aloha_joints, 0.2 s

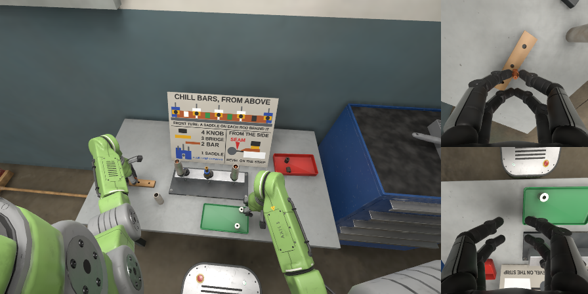R joints -18 -40 57 81 139 117 68, 363 -114 870, 5 -2 -100, 0 100 -2, 35, tips 18 -25 146, 18 25 146, -18 26 147, -18 -25 147. L joints 32 3 36 50 146 108 143, 464 435 828, 0 0 -100, -87 -49 0, 9, tips 19 14 146, 18 -11 147, -18 -6 145, -18 6 145. Torso joints 809. Base. Head 5 55. Camera 104 7 1645, 57 5 -82, 9 -100 0
[0.554, 0.057, 0.635, 0.865, 2.541, 1.883, 2.498, 0.07, 0.019, 0.014, 0.146, 0.018, -0.011, 0.147, -0.018, -0.006, 0.145, -0.018, 0.006, 0.145, -0.315, -0.696, 0.990, 1.413, 2.418, 2.049, 1.192, 0.28, 0.018, -0.025, 0.146, 0.018, 0.025, 0.146, -0.018, 0.026, 0.147, -0.018, -0.025, 0.147, 0.809, 0.000, 0.000, 0.000, 0.086, 0.959]

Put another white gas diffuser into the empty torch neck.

[0.554, 0.059, 0.630, 0.863, 2.545, 1.877, 2.501, 0.00, 0.019, 0.004, 0.142, 0.018, 0.002, 0.142, -0.018, 0.006, 0.140, -0.018, -0.006, 0.140, -0.441, -0.683, 0.958, 1.414, 2.438, 2.046, 1.322, 0.28, 0.018, -0.026, 0.146, 0.018, 0.026, 0.146, -0.018, 0.025, 0.146, -0.018, -0.026, 0.147, 0.810, 0.000, 0.000, 0.000, 0.087, 0.959]
